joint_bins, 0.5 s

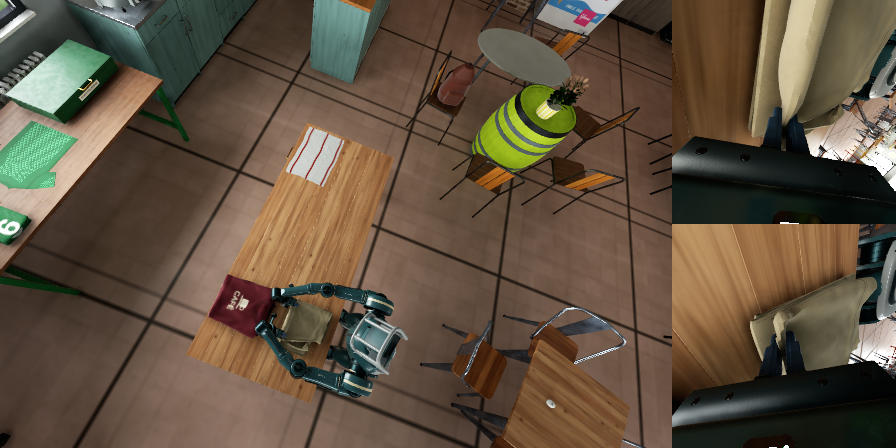R joints 84 -4 -100 25 -64 113 -59, 501 -63 835, -61 2 -80, -80 0 61, 7. L joints 88 8 -107 37 120 -111 -60, 500 129 835, -60 1 -80, -80 0 60, 8. Torso joints 305. Base. Camera 473 74 2724, -1 -37 -93, -93 -34 15

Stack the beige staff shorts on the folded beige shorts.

127 123 127 116 127 131 121 17 127 123 128 118 127 124 124 16 128 128 128 128
